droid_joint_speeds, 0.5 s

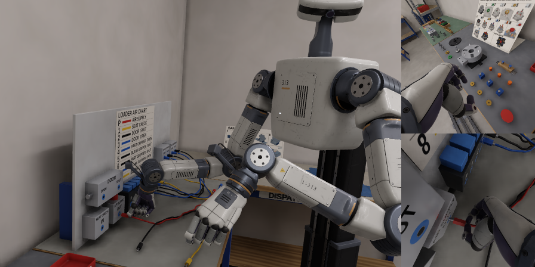R joints 14 12 -5 77 -8 -85 142, 549 -353 41, 54 10 -83, -54 -72 -44, 0, tips 17 35 107, 19 50 109, 6 46 62, -10 43 56, -22 42 51. L joints 14 32 -28 120 6 -84 79, 524 197 228, 20 -29 -93, -82 -57 0, 18, tips 17 -24 106, 17 -70 107, 6 -44 74, -10 -40 66, -22 -39 60. Torso joints 937. Base. Camera 804 788 574, -41 -90 -16, -91 41 7

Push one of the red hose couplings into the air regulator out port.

[0.08, 0.01, 0.01, -0.09, 0.01, 0.01, -0.03, 1.00, 0.000, 0.008, -0.006, 0.002, -0.006, -0.006, 0.000, 0.000, 0.000, 0.000, 0.000, 0.000, 0.000, 0.000, 0.000, 0.01, 0.00, 0.00, -0.01, 0.00, 0.00, 0.00, 0.81, 0.000, 0.000, 0.000, 0.000, 0.000, 0.000, 0.000, 0.000, 0.000, 0.000, 0.000, 0.000, 0.000, 0.000, 0.000, 0.000, 0.000, 0.000, 0.000]
